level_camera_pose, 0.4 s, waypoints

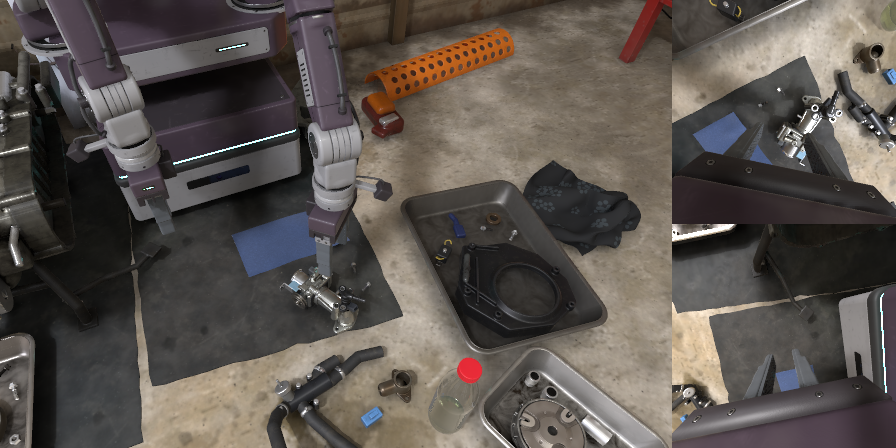R -304 628 554, 0 100 1, -41 -1 91, 30. L -3 699 532, -1 100 -3, -35 -3 -93, 70. Camera 813, 0 76 65, 100 0 0
R424657388500600501459499591030 L499675383499600497465497407070

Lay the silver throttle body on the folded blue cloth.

L496675374493599493438490422070
